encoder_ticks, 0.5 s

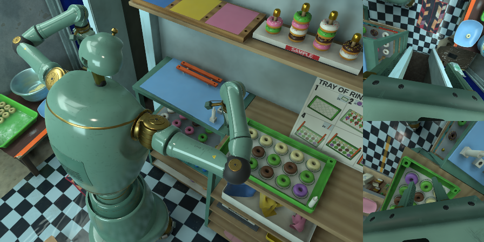R joints 82 93 -54 129 145 -126 129, 359 -410 139, 0 0 -100, 75 67 -1, 40. L joints 141 84 -109 117 149 -131 80, 406 420 169, 0 0 -100, 1 100 0, 110. Torso joints 217. Base. Camera -355 -700 1105, 51 38 -77, 56 -83 -3
2985,3110,1435,3512,3695,613,3519,40,3649,3006,804,3376,3741,560,2963,110,217,0,0,2048

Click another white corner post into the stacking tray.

3044,2819,1369,3422,3672,515,3762,40,3649,3006,804,3376,3741,561,2962,110,217,0,0,2048
